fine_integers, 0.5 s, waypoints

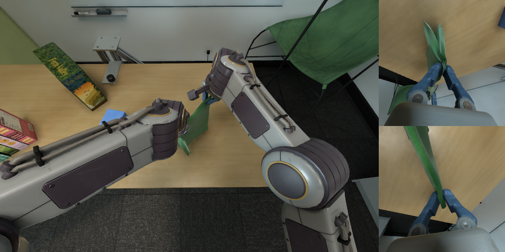R 544 -66 995, 15 15 -98, 65 73 21, 3. L 433 37 995, 33 -3 -94, 66 73 20, 3. Base. Head 0 63. Camera 223 0 1416, 45 0 -89, 0 -100 0
54357,-6565,99521,10867,28405,3002,283,43331,3721,99521,10472,26161,1294,270,0,0,0,-7,11005

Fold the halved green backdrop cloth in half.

57417,-8484,100589,15840,25056,4820,32,51237,5704,100768,15466,23061,2380,1,5,12,3,-29,10994
